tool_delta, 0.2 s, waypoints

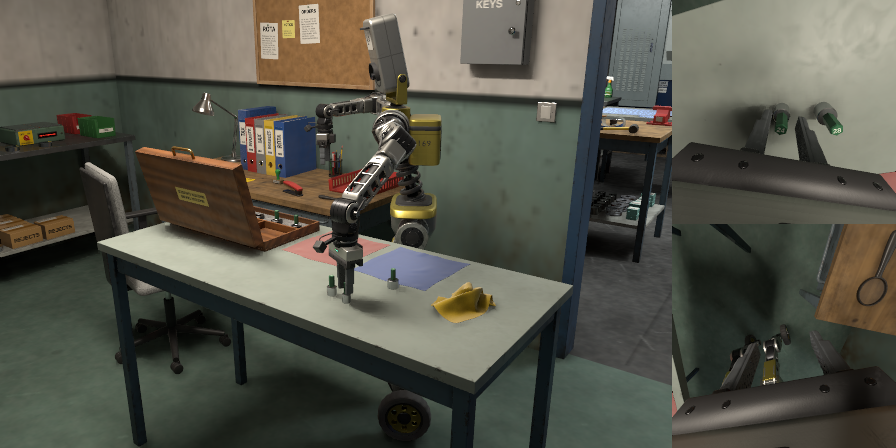R -53 509 2511, -1 100 -1, 24 1 97, 68. L 18 636 1446, 0 100 -1, -43 1 90, 33. Base. Camera 680, 0 30 95, 100 1 0

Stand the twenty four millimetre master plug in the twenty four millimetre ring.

R500500500 L500500499500500500487 B500500500
